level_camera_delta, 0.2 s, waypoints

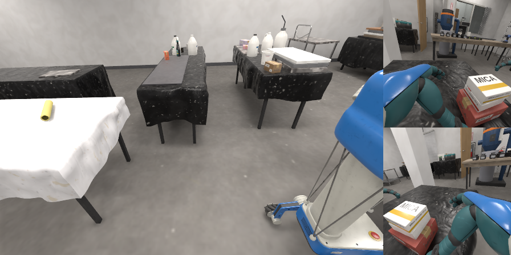R 1342 612 201, -7 67 74, 100 1 9, 96, tips 15 -23 117, 21 117 117, 4 117 119. L 1323 614 483, 4 67 -74, -100 0 -6, 96, tips 15 24 117, 21 -117 117, 4 -117 118. Base. Camera 1349, -3 58 81, 100 4 0

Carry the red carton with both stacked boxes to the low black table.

R500487496500500500500t500500500m500500500 L500487504500500500500t500500500i500499499m500500500
